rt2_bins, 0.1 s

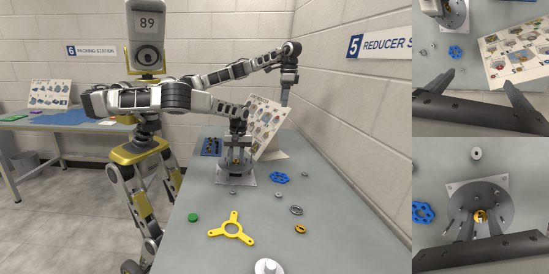R 402 132 76, 0 0 -100, -83 -56 0, 28. L 500 360 302, 0 0 -100, -34 94 0, 110. Base. Camera 736 -545 485, -54 75 -38, 81 59 1

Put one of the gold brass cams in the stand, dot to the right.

0 128 128 128 128 128 128 166 128 128 128 128 128 128 0 128 128 128
